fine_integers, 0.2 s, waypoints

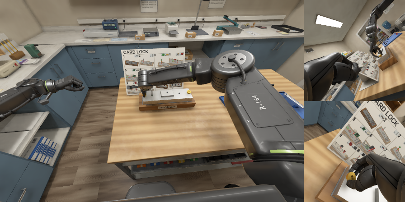R 602 2 95, -1 1 -100, 100 -4 -1, 18, tips 13 23 104, 21 53 106, 4 54 105, -8 34 48, -18 34 44. L 598 321 170, 29 -62 -73, -24 69 -68, 0, tips 29 -54 85, 17 -35 54, 4 -34 54, -8 -32 49, -19 -32 46. Base. Head -5 48. Camera 134 -4 551, 66 -6 -75, -9 -100 0
60224,169,9473,-22529,-21705,-73,1829,1286,2283,10446,2075,5338,10567,441,5407,10550,-816,3447,4753,-1809,3426,4358,59789,32108,16994,-5013,27139,-10546,0,2935,-5448,8549,1686,-3474,5355,442,-3399,5367,-822,-3178,4918,-1871,-3169,4600,0,0,0,-859,8378

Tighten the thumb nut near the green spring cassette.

60115,119,9492,-22866,-21359,-50,336,1480,3521,10125,1900,4493,10313,518,4689,10290,-821,3459,4724,-1780,3430,4360,59764,32094,17029,-5007,27134,-10534,0,2895,-5520,8541,1689,-3472,5344,442,-3401,5360,-837,-3197,4969,-1827,-3116,4592,-5,10,2,-861,8377
